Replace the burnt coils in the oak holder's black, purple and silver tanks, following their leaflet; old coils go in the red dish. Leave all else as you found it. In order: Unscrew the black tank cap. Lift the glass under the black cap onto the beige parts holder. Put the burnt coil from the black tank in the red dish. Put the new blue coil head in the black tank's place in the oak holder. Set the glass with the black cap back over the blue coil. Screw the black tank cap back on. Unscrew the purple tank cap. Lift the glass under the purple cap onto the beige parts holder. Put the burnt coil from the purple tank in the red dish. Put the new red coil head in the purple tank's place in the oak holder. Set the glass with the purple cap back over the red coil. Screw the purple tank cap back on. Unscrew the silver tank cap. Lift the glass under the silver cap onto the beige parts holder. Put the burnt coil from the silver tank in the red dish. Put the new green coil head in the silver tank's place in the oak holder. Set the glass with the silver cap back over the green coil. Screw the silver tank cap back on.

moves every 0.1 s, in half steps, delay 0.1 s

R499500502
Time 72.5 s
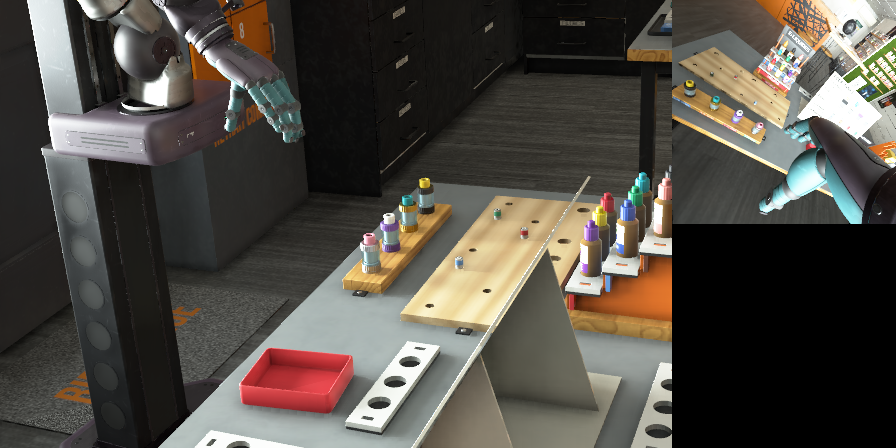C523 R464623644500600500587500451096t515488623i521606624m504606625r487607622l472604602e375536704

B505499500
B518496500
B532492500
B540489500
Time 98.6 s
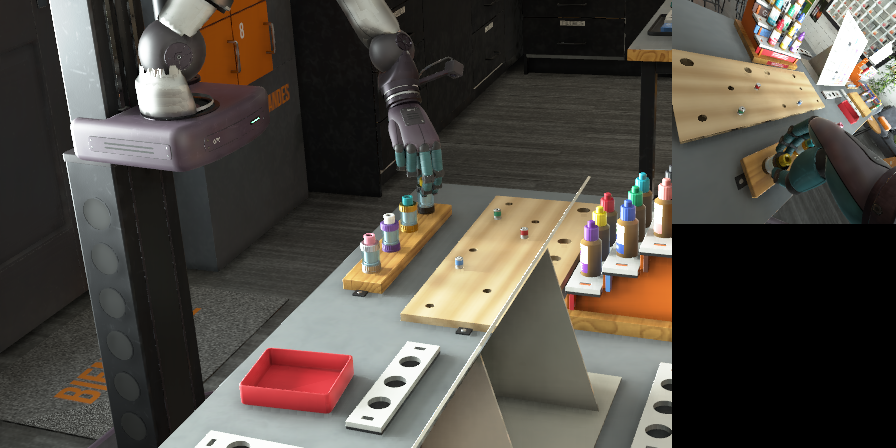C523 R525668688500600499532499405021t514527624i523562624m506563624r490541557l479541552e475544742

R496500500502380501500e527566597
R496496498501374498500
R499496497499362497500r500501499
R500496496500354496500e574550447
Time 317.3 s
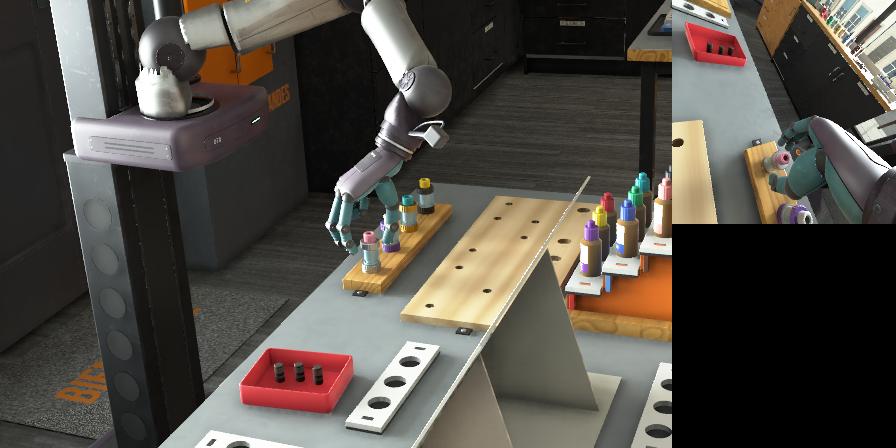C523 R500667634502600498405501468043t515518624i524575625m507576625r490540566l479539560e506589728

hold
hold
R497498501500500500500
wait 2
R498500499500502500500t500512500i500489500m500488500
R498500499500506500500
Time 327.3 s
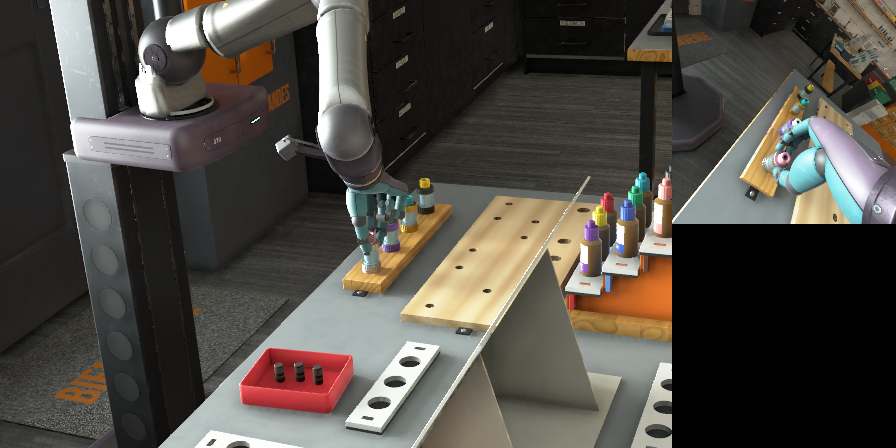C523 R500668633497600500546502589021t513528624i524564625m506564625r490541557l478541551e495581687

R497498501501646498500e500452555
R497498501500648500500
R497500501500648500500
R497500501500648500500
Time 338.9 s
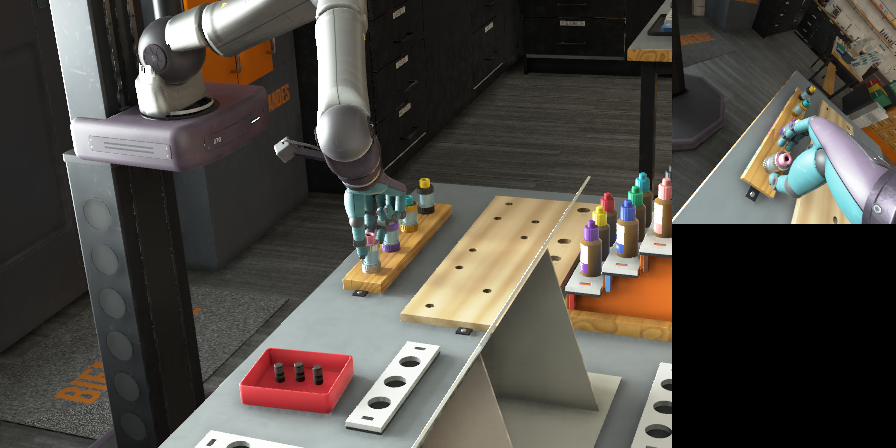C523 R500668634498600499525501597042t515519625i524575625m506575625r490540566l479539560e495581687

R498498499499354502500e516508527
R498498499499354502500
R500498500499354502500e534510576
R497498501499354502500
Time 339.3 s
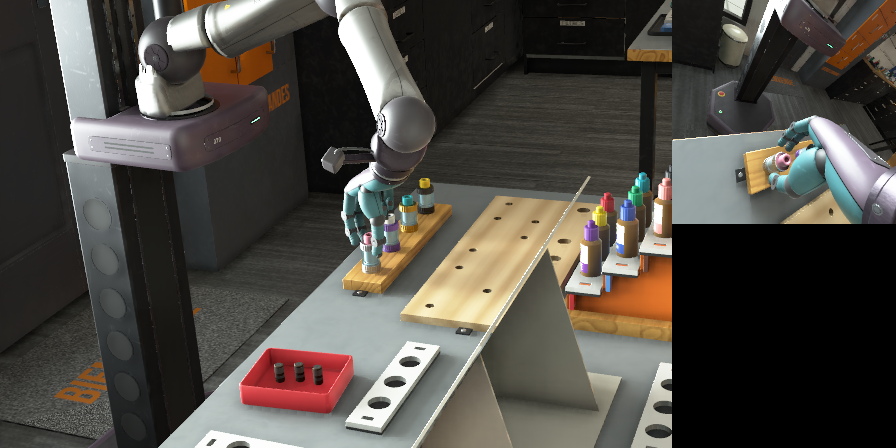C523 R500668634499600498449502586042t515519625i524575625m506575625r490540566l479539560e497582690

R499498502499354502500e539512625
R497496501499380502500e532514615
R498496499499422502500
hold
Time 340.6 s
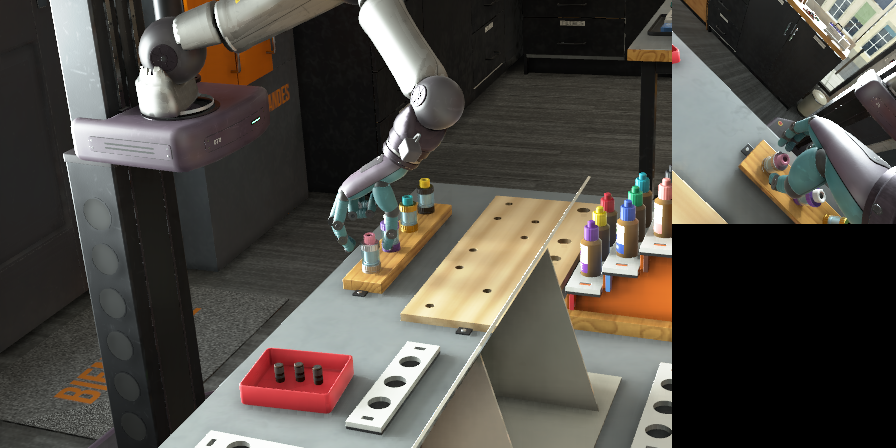C523 R500668634500600497402501520042t515519625i524575625m506575625r490540566l479539560e502580709

R498500499500506500500t500512500e482472468
R500502500500508500500t500506500i500493500m500493500e489486475
R497500501500510500500t501502499i500504500m500503499l500500499
R497502501500522500500t501509496i499501499m500501498r500500497l500500497
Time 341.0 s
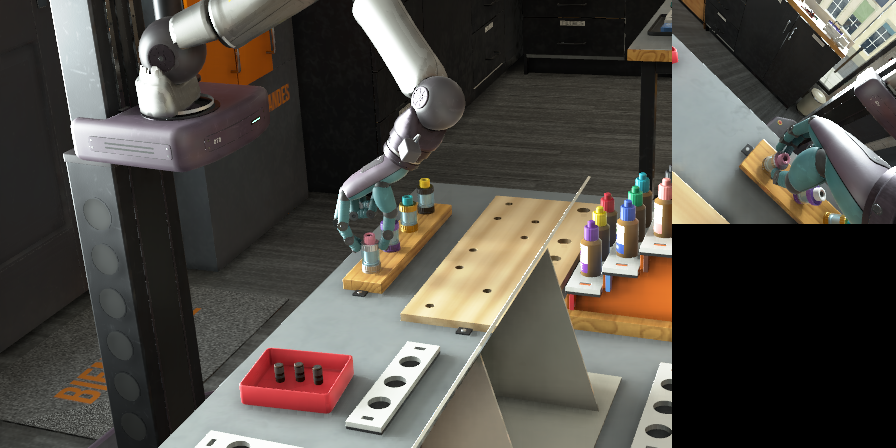C523 R500668634500600497402501522024t515526625i524565625m506565625r490540566l479539560e499575704

R497500501500542500500t502517494i499496498m500496497
R496500500500572500500t502517495r500500497l501500497
R494500499500604500500t502518495i499493499m500494499r500500497
R494498499501628498500t503518495r500500497l501501498
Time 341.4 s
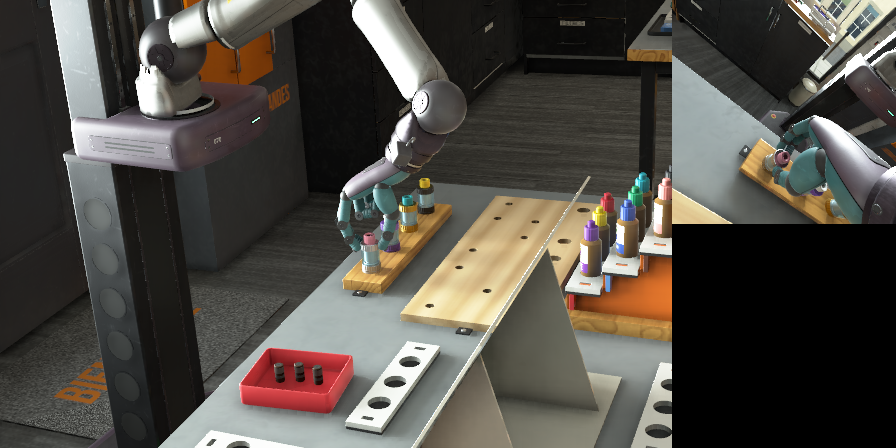C523 R501668634500600497408501539022t514528623i523566624m506565623r490540563l479539557e498576700

R494498499501642498500m499494499r500500497l500500498
R494498499503646499500t505519495r500500497l500500498
R494500499503648499500l500500498
R496500500503648499500r500501498l500501498
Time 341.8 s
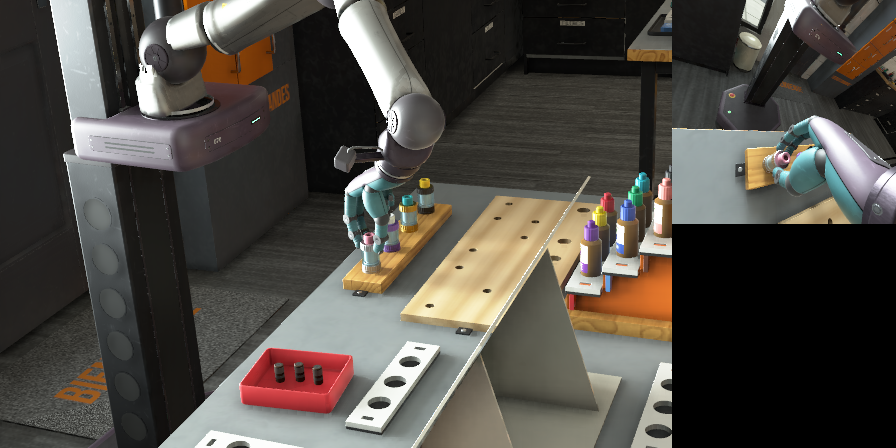C523 R500668634498600497456502590022t513528623i523565624m506564624r491540559l479540554e495578688

R496500500503648499500l500501498
R496500500501648498500
R495500502501648498500i500494498r499501499l500501499
R495500502501648498500
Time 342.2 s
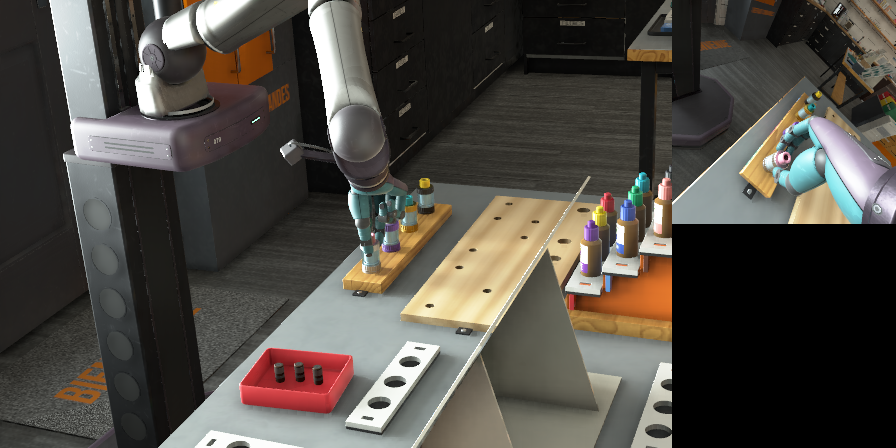C523 R500668633497600499533502594021t513528624i523565625m505564624r491541557l479541552e490574683

R495500502500648500500
R495498502500648500500i499493498r500502499
R497498503500648500500
R497498503501648498500
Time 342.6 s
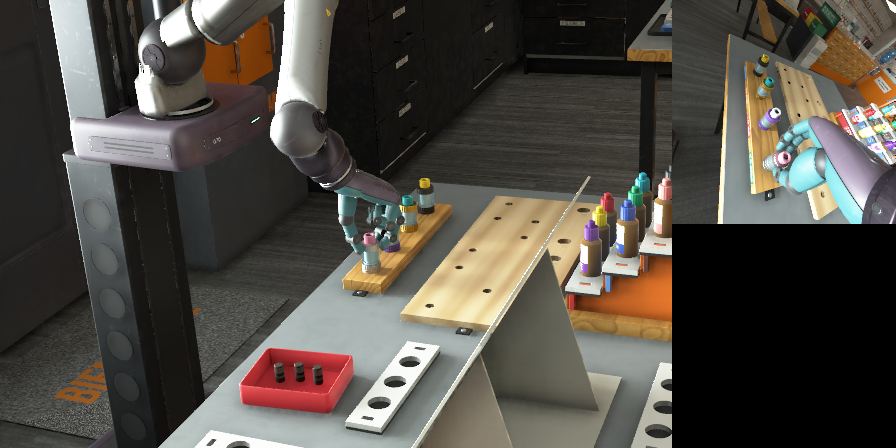C523 R500668633498600502591502542021t514529623i524566624m506565624r490542556l478542551e487565688

R497498503500648500500
R495498502500648500500
R497498503500648500500e505468616
R497498503498644499500
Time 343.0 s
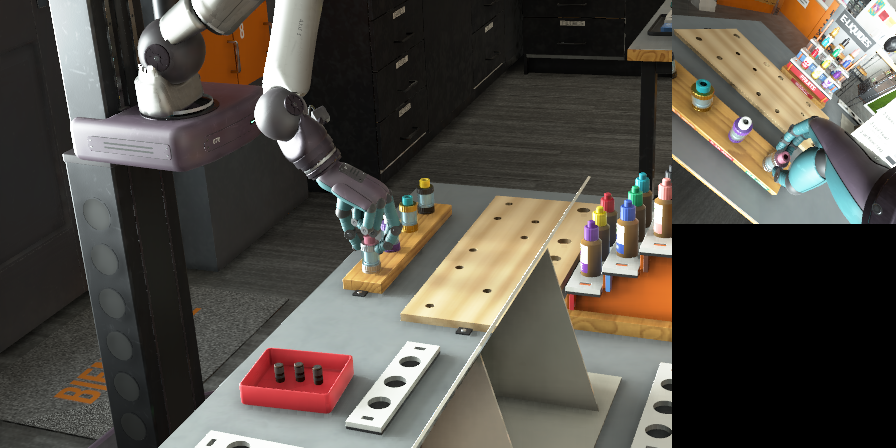C523 R500668633499600503594502465021t514529624i523566625m506565624r490543556l478542551e487557701

R497498503497638501500
R496500505499628502500
R497500501497612501500
R498496499496596498500e421438436
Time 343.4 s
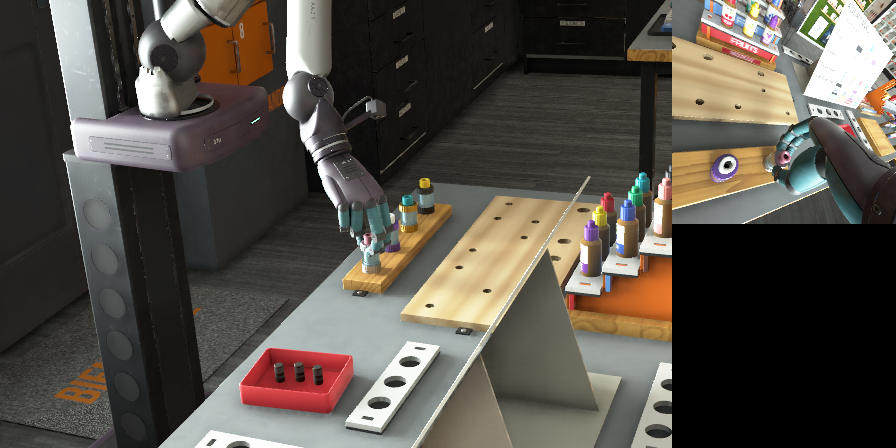C523 R500668634501600503544502410021t515530623i524567625m506565624r490543556l478542551e485551715

R499496497496584500500
R499496497497590501500
R499498497500610500500
R496498500502628501500
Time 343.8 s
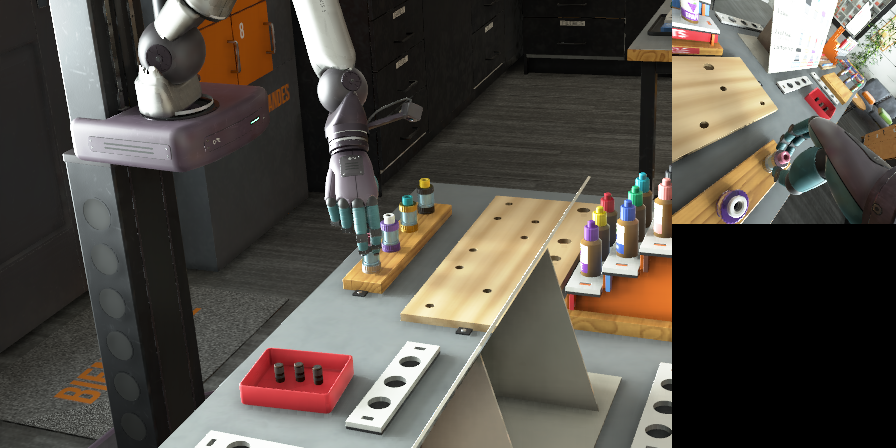C523 R500668634503600500495500400021t514529624i524566624m506564624r490543556l478542551e475544706

R496498500502642501500
R497498503502646501500t507520494i499495499e542556455
R497500501502648501500
R497498501503648499500t509519494i499494498
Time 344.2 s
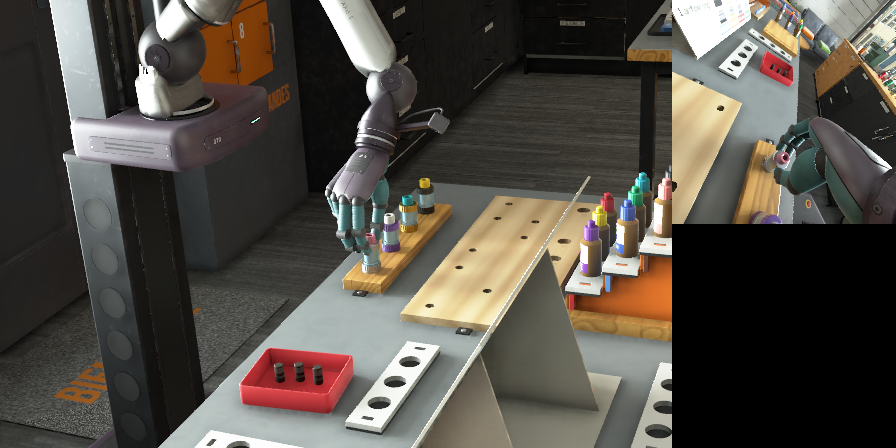C523 R500668634503600498431501428020t511528624i523565624m506563624r490543556l478542551e479549701

R498498499503648499500
R496498498503648499500t511519494
R496498498502648501500i498493498e508566418
R496498498502624501500
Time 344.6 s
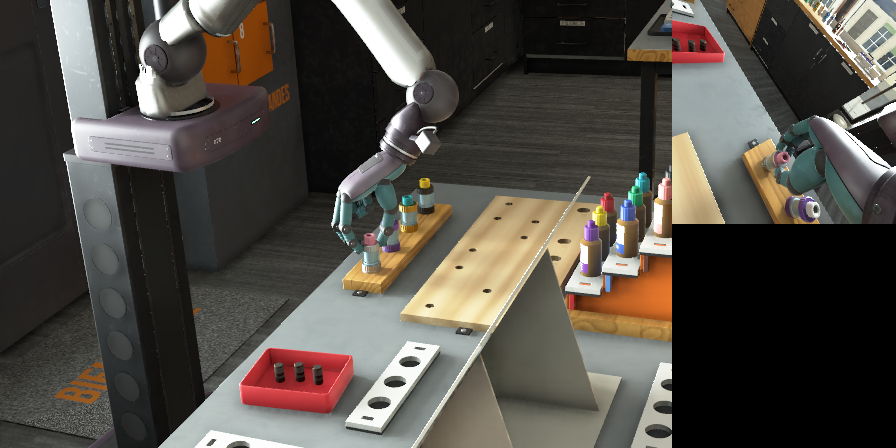C523 R500668634502600497400502499021t511529623i524565624m506564624r490543556l478542551e485559691

R495498498502582501500
Rt513518495
R496498498498482499500
hold
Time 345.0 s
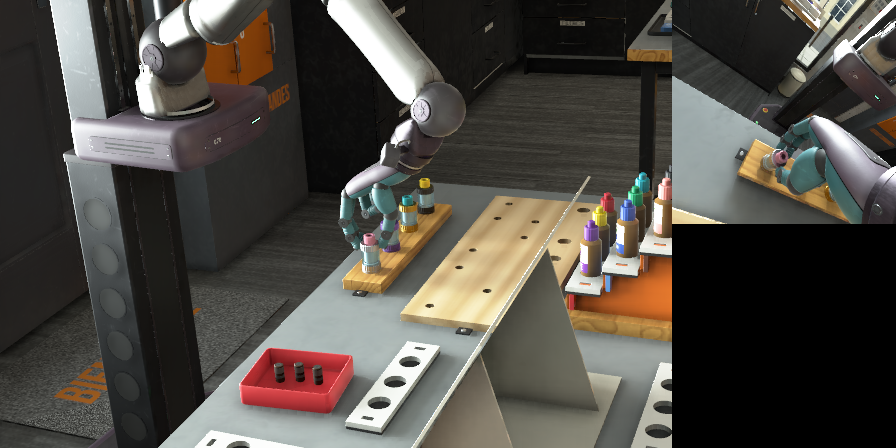C523 R501668635500600497413501550018t510531623i523566624m506561623r490543556l478542551e484565683

R495498498
Rt512517494i498490497
hold
Rt506509498i499494499m500499500
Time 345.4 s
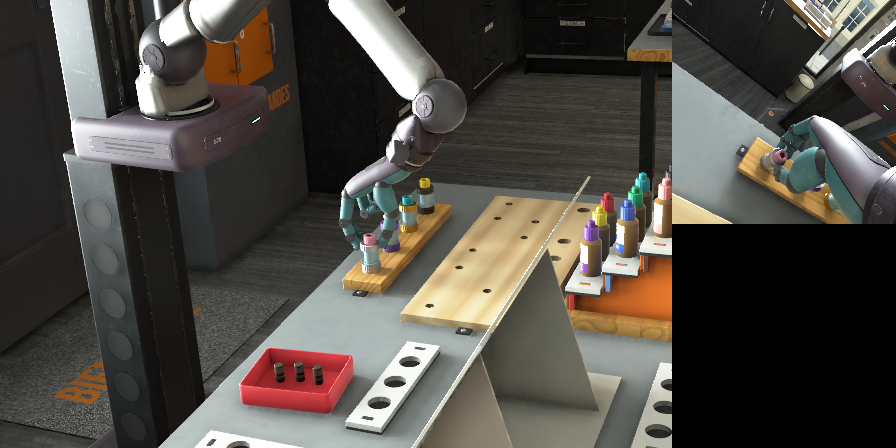C523 R501668635500600496408502539018t513531623i523567625m506560623r490543556l478542551e485564685

R494496495500500500500t500501500i501499500m501500500
Rt500498500i501502500m500502500
Rt501497500i500504500m500504500
R495488496t502490500i500510500m500511501r500499502l500499501
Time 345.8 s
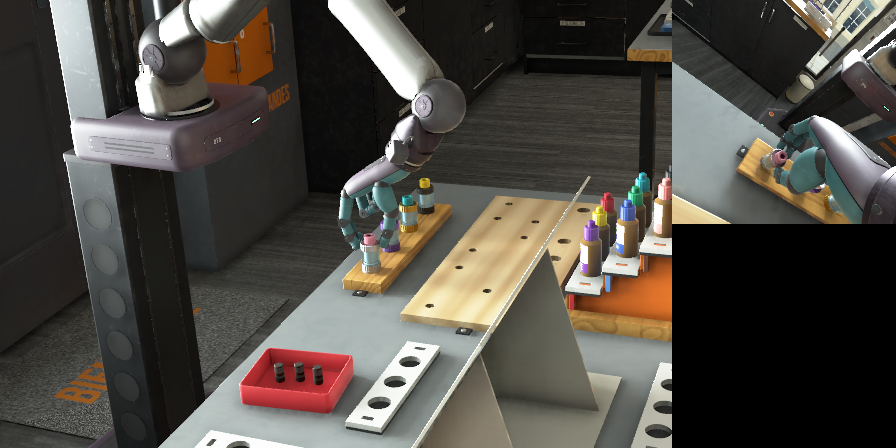C523 R501668635500600497408502538024t511527624i523569625m506563623r490543556l478542551e485564685

R495466498t504476500i500521500m500527501r500498504l501498503
R496440500500494500500t503478500i500516500m500523501r500499503l501498505
R496414505500484500500t501488500i500509500m500513501r500499506
R492402508500462500500
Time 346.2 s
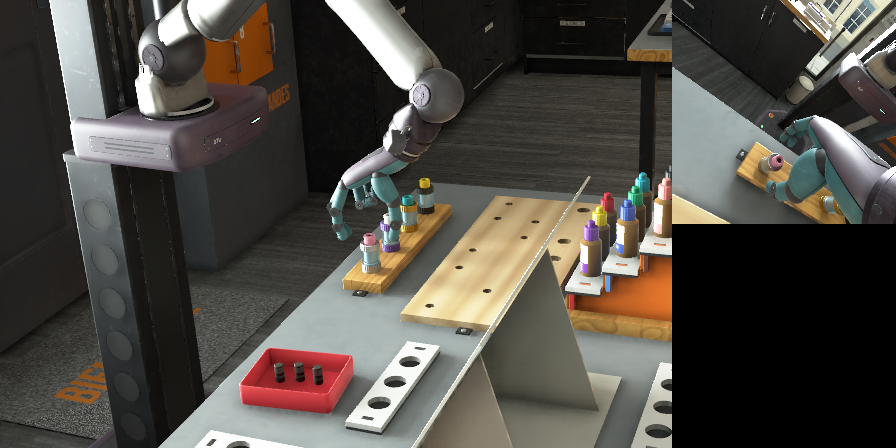C523 R500662634500600496407502537067t515506624i523587625m506587624r490541560l479539555e484562686

R488400512500430500500r500499505l500500502
R482408516500406500500r500500502
R481420518499394502500r500500502l500500502e433410573
R484432517499396502500l500500502
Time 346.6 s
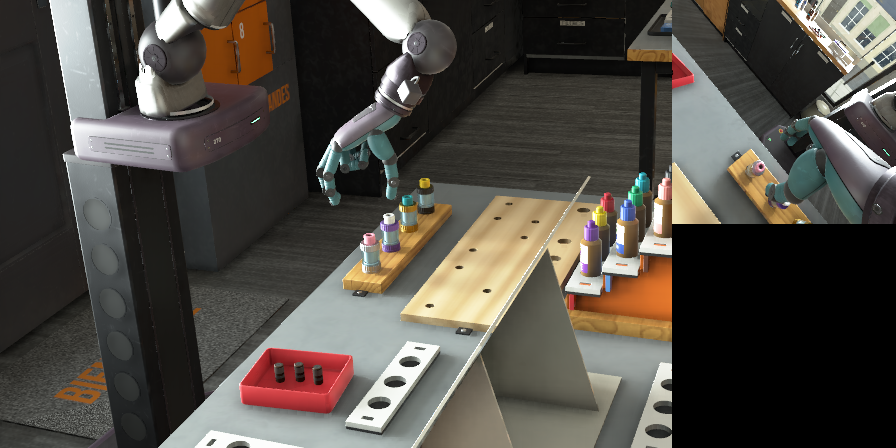C523 R499647636502600497400502502068t514505624i523588625m506588625r490540565l479539558e478550695

R487444514499406502500
R491454511499420502500
R491464509500436500500
R493472506500454500500
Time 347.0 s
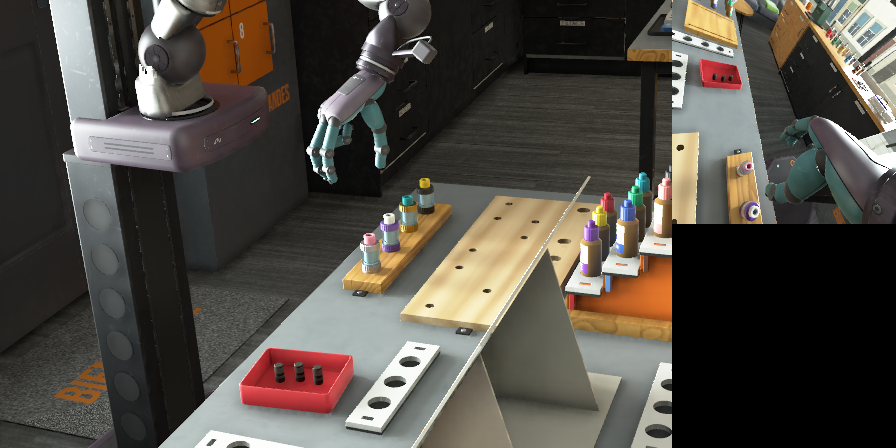C523 R497638638503600498414501449068t514505624i523588625m506588625r490540566l478539559e464536706

R494484504500472500500
hold
R497498501
hold
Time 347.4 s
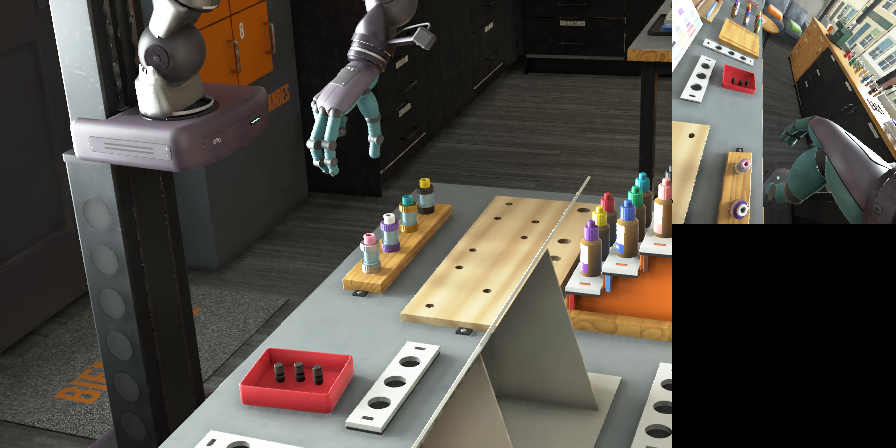C523 R496636639503600499421501439068t514505624i523588625m506588625r490540566l478539559e461534708

hold
hold
hold
hold
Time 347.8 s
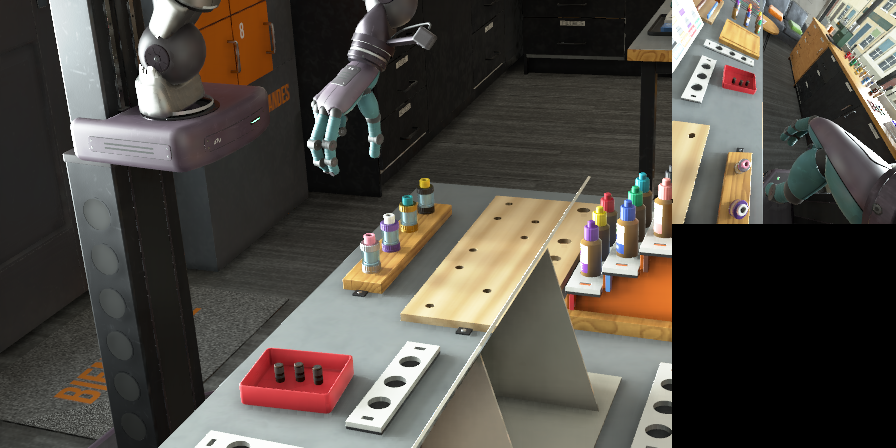C523 R496636639503600498421501439068t514505624i523588625m506588625r490540566l478539559e461534708

hold
hold
hold
hold
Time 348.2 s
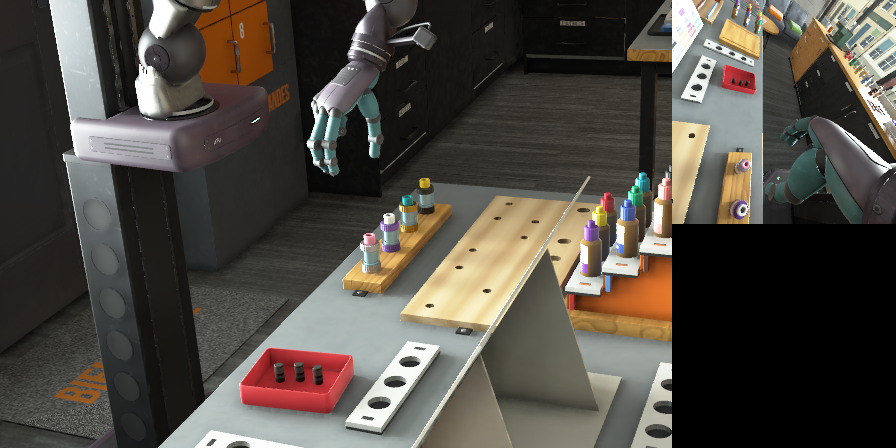C523 R496636639503600498421501439068t514505624i523588625m506588625r490540566l478539559e461534708

done
